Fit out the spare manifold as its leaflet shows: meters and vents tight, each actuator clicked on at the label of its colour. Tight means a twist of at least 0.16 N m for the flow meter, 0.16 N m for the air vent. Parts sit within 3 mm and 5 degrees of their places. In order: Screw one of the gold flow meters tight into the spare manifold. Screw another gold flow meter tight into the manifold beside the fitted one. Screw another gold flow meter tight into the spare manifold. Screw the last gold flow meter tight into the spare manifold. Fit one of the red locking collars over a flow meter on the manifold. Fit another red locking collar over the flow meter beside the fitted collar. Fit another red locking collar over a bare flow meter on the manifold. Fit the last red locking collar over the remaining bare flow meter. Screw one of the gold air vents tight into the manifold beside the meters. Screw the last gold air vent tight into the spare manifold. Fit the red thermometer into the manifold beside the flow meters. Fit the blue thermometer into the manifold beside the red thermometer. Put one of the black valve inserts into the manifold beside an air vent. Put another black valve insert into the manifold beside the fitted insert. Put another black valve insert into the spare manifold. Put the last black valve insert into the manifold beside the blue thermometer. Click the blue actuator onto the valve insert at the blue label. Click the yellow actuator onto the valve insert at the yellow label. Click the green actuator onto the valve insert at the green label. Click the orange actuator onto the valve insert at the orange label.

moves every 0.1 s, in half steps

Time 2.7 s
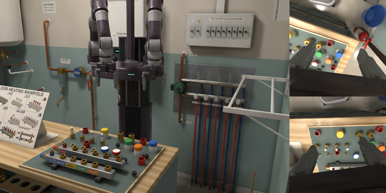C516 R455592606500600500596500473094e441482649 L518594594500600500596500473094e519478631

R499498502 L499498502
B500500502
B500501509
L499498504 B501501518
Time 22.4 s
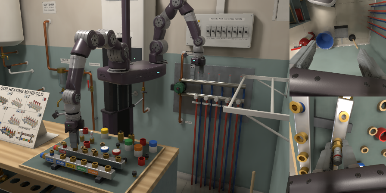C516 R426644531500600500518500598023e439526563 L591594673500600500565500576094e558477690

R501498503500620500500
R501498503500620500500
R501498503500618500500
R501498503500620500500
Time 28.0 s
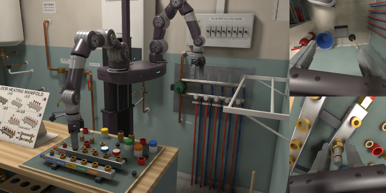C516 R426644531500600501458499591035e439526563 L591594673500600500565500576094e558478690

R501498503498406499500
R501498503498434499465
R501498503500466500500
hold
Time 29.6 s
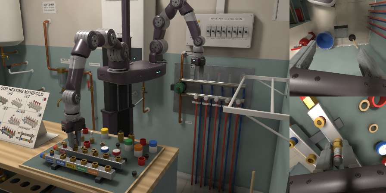C516 R426644531500600500580500560023e439526563 L591594673500600500565500576094e558478690

R502498501500620500500
R502498501500620500500
R501498503500620500500
R501498503500620500500
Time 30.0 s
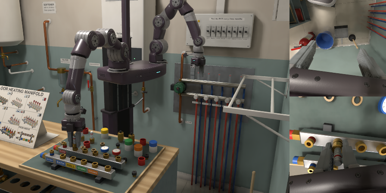C516 R426644531500600500598500478023e440526563 L591594673500600500565500576094e558478690

R501498503500620500500
R499498502500620500500
R499498502500618500500
R499498502500618500500
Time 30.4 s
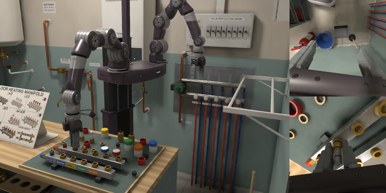C516 R426644531500600500547500412023e440527563 L591594673500600500565500576094e558478690

R499498502500618500500
R499498502500620500500
R499498502500620500500
R501498503500620500500
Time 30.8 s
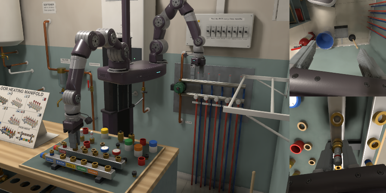C516 R426644531500600500463500407023e440527563 L591594673500600500565500576094e558478690

R501498503500618500500
R501498503500618500500
R501498503500620500500
R501498503500616500500
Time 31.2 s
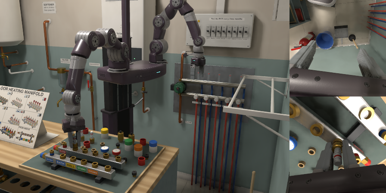C516 R426644531500600500406500467023e440527563 L591594673500600500565500576094e558478690

R501498503500594500500
R501498503500564500500
R501498503500534500500
hold
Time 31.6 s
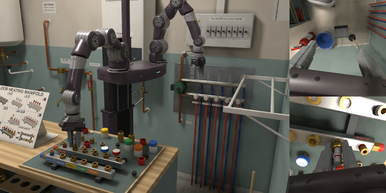C516 R426644531500600500400500507023e440527563 L591594673500600500565500576094e558478690

hold
hold
R501498503500500500515
R501498503500500500512
hold
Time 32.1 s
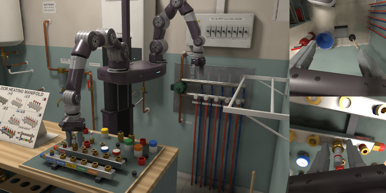C516 R426644531500600500400500507036e440527563 L591594673500600500565500576094e558478690

hold
R499498502500484500500
R499498502500458500500
R499498502498426499500
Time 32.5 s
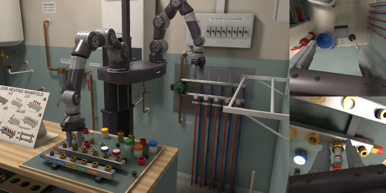C516 R426645531500600501400500494035e440527563 L591594673500600500565500576094e558478690

R501498503498400499500
R501498503500386500500
R501498503500382500500
R499498502500382500500
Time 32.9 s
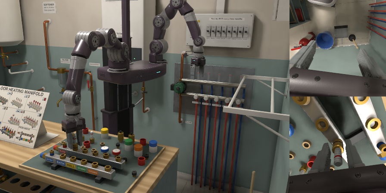C516 R426645531500600500433500425035e440527563 L591594673500600500565500576094e558478690

R499496502500382500500
R499496502500380500500
R501498503500380500500
R500498504500380500500
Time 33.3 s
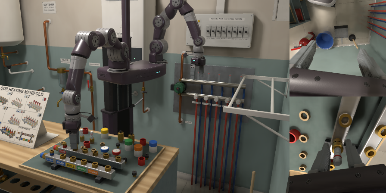C516 R426644531500600500513500401035e440527564 L591594673500600500565500576094e558478690

R500498504500380500500
R499498502500382500500
R499498502500382500500
R501498503500380500500
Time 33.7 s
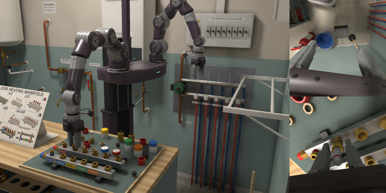C516 R426644531500600500583500445035e440527564 L591594673500600500565500576094e558478690

R501498503500380500500
R501498503502380501500
R501498503502382501500
R501498503500382500500
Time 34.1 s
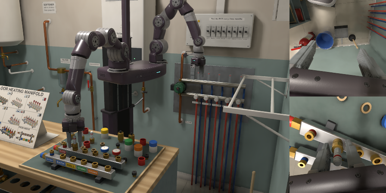C516 R426644531500600500596500528035e440527564 L591594673500600500565500576094e558478690

R499498502500380500500
R499498502500380500500
R499496502500382500500
R499496502498382499500
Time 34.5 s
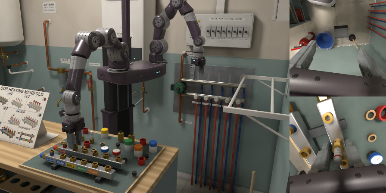C516 R426644531500600501541500591035e440527564 L591594673500600500565500576094e558478690

R501498503498380499500
R501498503500380500500
R501498503500380500500
R499498502500396500500
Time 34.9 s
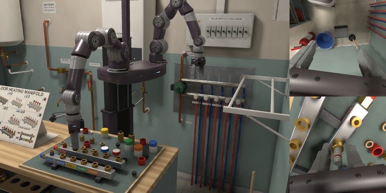C516 R426644531500600500457500590035e440527564 L591594673500600500565500576094e558478690

R499498502500422500500
R499496502500452500465
R501496503498478499500
R501498503
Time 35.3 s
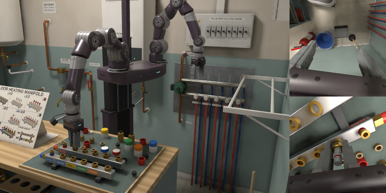C516 R426644531500600500425500567024e440527564 L591594673500600500565500576094e558478690

hold
R501498503500516500500
R501498503500544500500
R501498503500574500500
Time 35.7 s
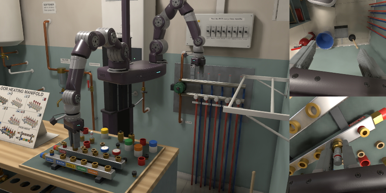C516 R426644531500600500435500576023e440527564 L591594673500600500565500576094e558478690

R501498503500600500500
R501498503500614500500
R501500503500618500500
R501500503500618500500
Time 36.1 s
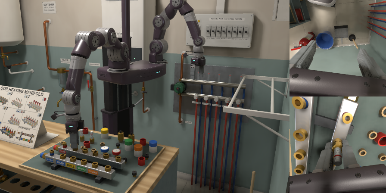C516 R426644531500600500507500600023e440527564 L591594673500600500565500576094e558478690

R502500501500620500500
R502500501500620500500
R502500501500620500500
R501500503500618500500
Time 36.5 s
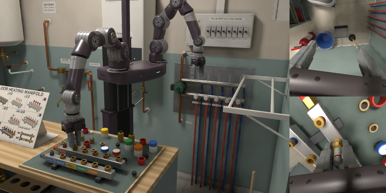C516 R426644531500600500580500560023e440527564 L591594673500600500565500576094e558478690

R501500503500618500500
R501500503500618500500
R501500503500620500500
R501500503500620500500
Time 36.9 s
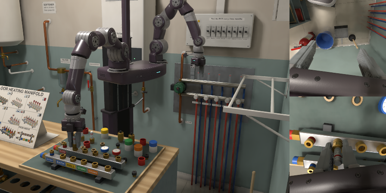C516 R426644531500600500598500478023e440527564 L591594673500600500565500576094e558478690

R501500503500620500500
R501498503500618500500
R501498503500618500500
R501498503500620500500
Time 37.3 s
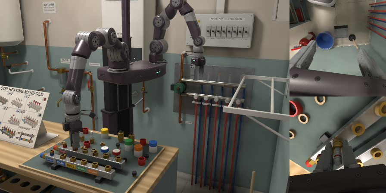C516 R426645531500600500547500412023e440527564 L591594673500600500565500576094e558478690

R501498503500620500500
R501498503500620500500
R501500503500618500500
R501500503500618500500
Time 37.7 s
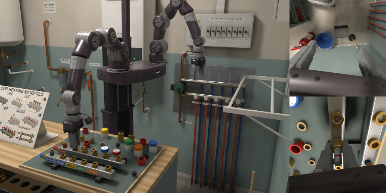C516 R426645531500600500464500407023e440527564 L591594673500600500565500576094e558478690

R501500503500620500500
R501500503500620500500
R501500503500620500500
R501500503500606500500
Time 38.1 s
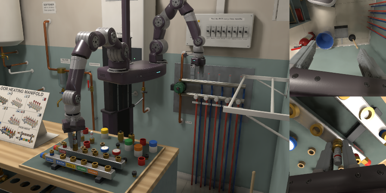C516 R426645531500600500406500467023e440528564 L591594673500600500565500576094e558478690

R501500503500580500500
R501498503500550500500
hold
hold
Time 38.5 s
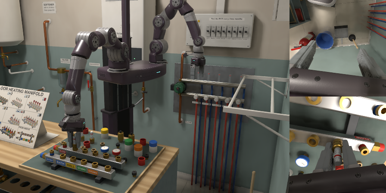C516 R426645531500600500400500507023e440528564 L591594673500600500565500576094e558478690

hold
R501498503500500500515
R501498503500500500512
hold
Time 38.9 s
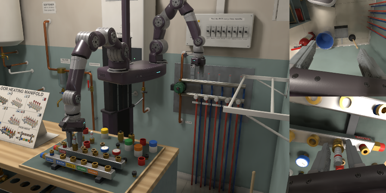C516 R426645531500600500400500507035e440528564 L591594673500600500565500576094e558478690

R499498502
R499498502500486500500
R499498502500460500500
R499498502498430499500
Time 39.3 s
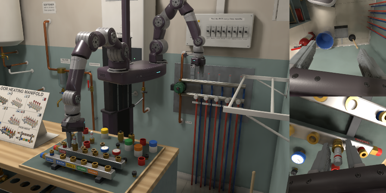C516 R426645531500600501401500488035e440528564 L591594673500600500565500576094e558478690

R501498503498406499500
R501496503500394500500
R501496503500388500500e498496493 Le500502500
R500498500500388500500
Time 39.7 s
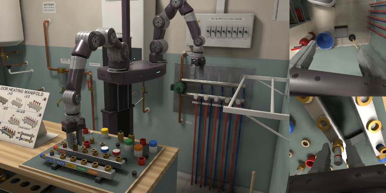C516 R426645531500600500437500422035e440527564 L591594673500600500565500576094e558478690

R499500502500388500500
R501498503500388500500
R501498503500388500500
R501498503500388500500
